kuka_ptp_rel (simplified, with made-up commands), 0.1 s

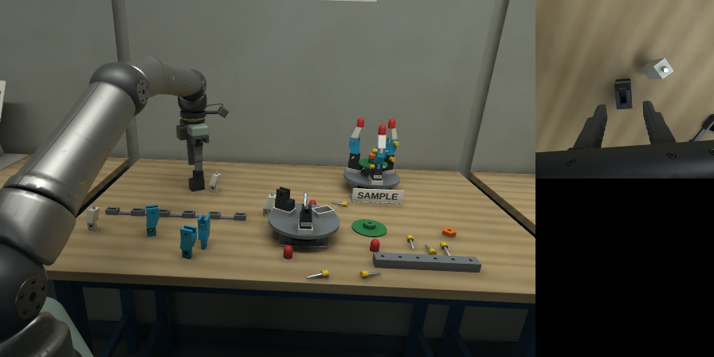R joints -39 56 -2 46 2 78 50, 588 430 82, 0 0 -100, -21 -98 0, 44. Torso joints 461. Base. Camera 19 -498 465, 63 68 -37, 74 -67 3

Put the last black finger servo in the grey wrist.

PTP_REL {A1 -0.03, A2 0.30, A3 0.01, A4 -0.25, A5 0.00, A6 -0.05, A7 0.04}
